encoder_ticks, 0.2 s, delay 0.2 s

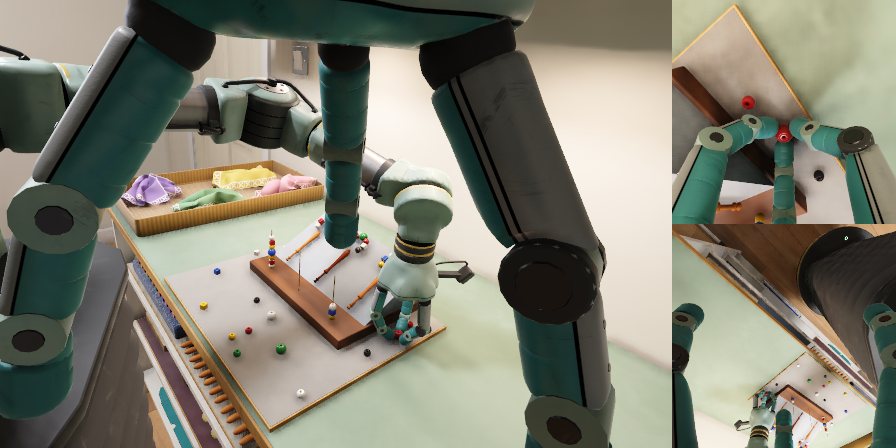R joints 120 42 -78 123 -99 128 97, 330 -171 360, 0 0 -100, -57 82 0, 142, tips 0 -82 147, 71 41 147, -71 41 147. L joints 88 27 -108 76 -114 87 -48, 580 184 24, 0 3 -100, 31 -95 -3, 13, tips 0 14 146, 13 -7 146, -12 -7 147. Torso joints 337. Base. Camera 299 -282 448, 29 87 -41, 95 -29 7
3408,2524,1160,3451,917,3508,3152,142,0,-82,147,71,41,147,-71,41,147,3048,2353,824,2909,753,3033,1502,13,0,14,146,13,-7,146,-12,-7,147,337,0,0,2048

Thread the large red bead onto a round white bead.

3408,2524,1160,3451,917,3508,3152,142,0,-82,147,71,41,147,-71,41,147,3056,2354,824,2914,755,3040,1502,0,0,12,146,10,-6,145,-9,-5,145,337,0,0,2048
